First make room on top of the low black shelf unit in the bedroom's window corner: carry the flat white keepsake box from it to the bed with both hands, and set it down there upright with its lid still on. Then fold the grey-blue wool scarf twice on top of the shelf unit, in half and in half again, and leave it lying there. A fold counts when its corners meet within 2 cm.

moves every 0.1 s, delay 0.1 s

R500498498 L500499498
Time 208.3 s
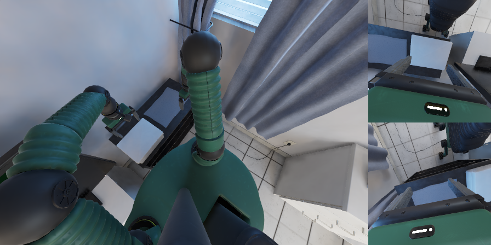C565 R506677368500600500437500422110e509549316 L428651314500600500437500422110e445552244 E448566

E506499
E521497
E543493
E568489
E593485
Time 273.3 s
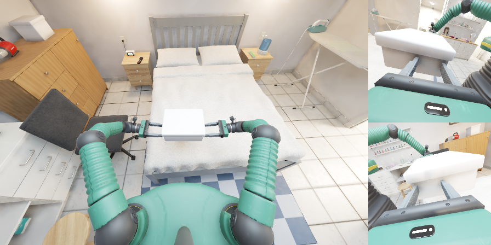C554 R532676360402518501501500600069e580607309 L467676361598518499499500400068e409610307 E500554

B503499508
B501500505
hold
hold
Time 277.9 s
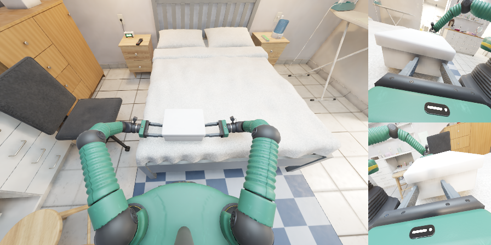C554 R532676360402518501501500600069e580608309 L467676361598518499499500400068e409609307 E500554

R490504498 L510504499
R490504498 L510504499
R490504498 L510504498
R490504498 L510504498
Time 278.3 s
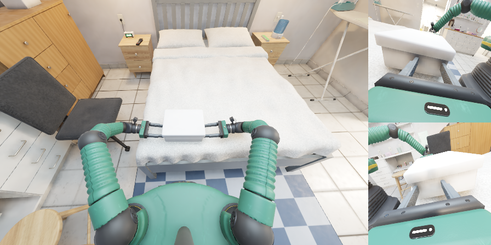C554 R532678360402518501501500600069e580609310 L467678361598518499499500400068e409611307 E500554

R490504498 L510504498
R490505498 L510504499
R491505499 L510504499
R491504499 L510504499
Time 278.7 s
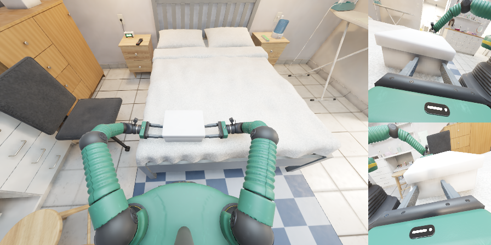C554 R532679360402518501501500600069e580611310 L467679361598518499499500400068e409613308 E500554

R490506498 L510505498
R500501500500500500500 L500501500500500500500
hold
hold
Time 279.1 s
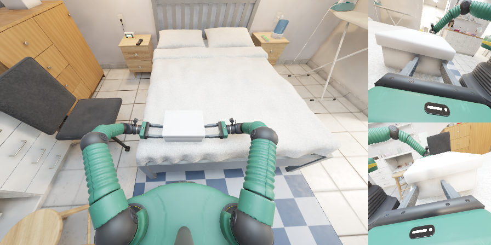C554 R532679360401517502502500600069e581612310 L467680361599517499499500400068e409614308 E500554

hold
hold
R509499496 L492499496
R517498493501500499497 L483497493501500501500
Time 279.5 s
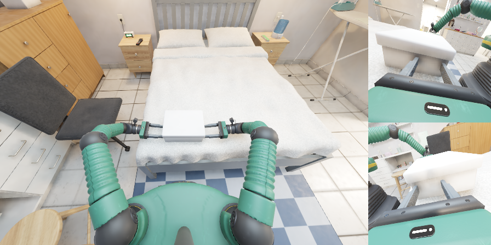C554 R533679360401517501501500600069e581611310 L466680361599517499499500400068e409613308 E500554

R520494491504499495500 L481494490504501505500
R516491489508498491500 L484491489508502509496
R511489488511497489500 L488489489511503511500
R508489488512496488496 L492488489512504513495
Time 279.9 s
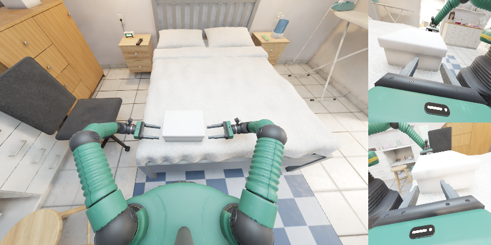C554 R540676356403526502500492600066e583604307 L459676357597526499497508400064e406606305 E500554

R507488490512495487500 L494489489511505514500
R506488490511494486500 L494488489511505513497
R506488489511494486500 L494488489511506513500
R507488489511494487495 L493488489511506513500
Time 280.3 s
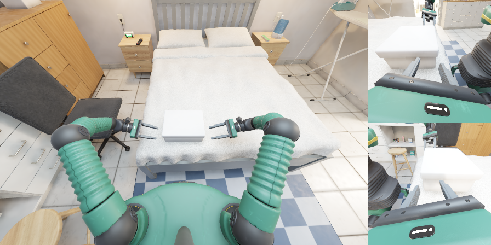C554 R543671352410544501489476596062e579588303 L456671353590544499487524404059e408589300 E500554

R507488489511493487500 L493488489511507514500
R507488489510493486500 L493488490510507514496
R507489490509492486500 L494489490509508513500
R507491491509491487496 L493491490509508513500
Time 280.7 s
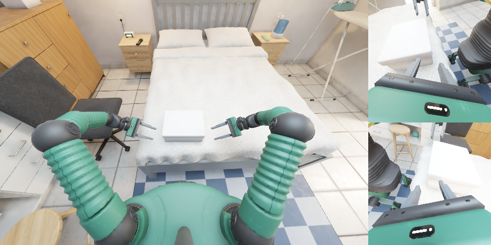C554 R546666348421561502474465590057e574573297 L453666349579561499472535411055e413574293 E500554

R508494492509491487500 L493493491509509513500
R508495492509491487500 L493495492509509513496
R508496492508491487500 L493496493508509514500
R508497493508490486497 L492497493507510514500
